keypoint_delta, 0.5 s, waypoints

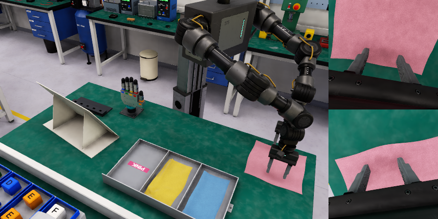R 516 888 741, -12 97 -23, -88 0 47, 60. L 598 879 899, -12 97 -23, -88 0 47, 60. Base. Camera 924, 1 59 81, 100 -1 0

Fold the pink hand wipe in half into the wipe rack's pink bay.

R500521501501500499501500499 L503529500499500499499500500 B500500500
